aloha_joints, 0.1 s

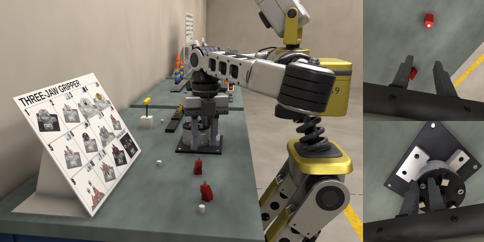R joints 87 18 -83 119 -90 97 -41, 308 -12 945, 0 0 -100, 62 78 0, 16. L joints 119 82 -108 134 -79 95 -20, 296 300 980, 0 0 -100, -95 -30 0, 36. Torso joints 379. Base. Camera 242 1135 1257, 13 -96 -26, -99 -13 0
[2.082, 1.436, -1.877, 2.346, -1.380, 1.666, -0.356, 0.33, 1.523, 0.320, -1.453, 2.070, -1.562, 1.685, -0.722, 0.15, 0.379, 0.000, 0.000, 0.000]

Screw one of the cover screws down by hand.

[2.082, 1.436, -1.877, 2.346, -1.380, 1.666, -0.356, 0.33, 1.520, 0.321, -1.450, 2.075, -1.564, 1.688, -1.181, 0.15, 0.379, 0.000, 0.000, 0.000]
